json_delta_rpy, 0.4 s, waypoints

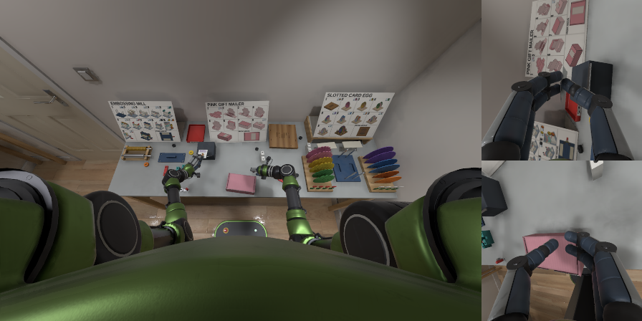R 454 -93 138, 31 33 -89, -13 -91 -38, 9, tips 0 -14 146, 12 13 147, -12 12 147. L 544 248 152, 85 -49 -18, -21 0 -98, 0, tips 0 7 145, 12 -7 146, -12 -6 146. Base. Head 0 64. Camera 95 1 1048, 43 0 -90, 0 -100 0

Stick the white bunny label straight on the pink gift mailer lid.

{"right": {"position": {"x": -0.4, "y": -0.3, "z": 0.1}, "grip": 0.08, "thumb": {"thumb_x": 0.0, "thumb_y": -0.3, "thumb_z": 0.1}, "index": {"index_x": 0.0, "index_y": 0.0, "index_z": 0.3}, "middle": {"middle_x": 0.0, "middle_y": 0.5, "middle_z": 0.3}}, "left": {"position": {"x": -76.4, "y": -130.7, "z": -1.3}, "rotation": {"roll": 0.3, "pitch": 9.4, "yaw": -3.9}, "thumb": {"thumb_x": 0.0, "thumb_y": -6.6, "thumb_z": -2.7}, "index": {"index_x": 0.0, "index_y": 4.1, "index_z": -1.5}, "middle": {"middle_x": 0.0, "middle_y": 7.1, "middle_z": -3.1}}, "head": {"pan": 0.1, "tilt": 0.0}}
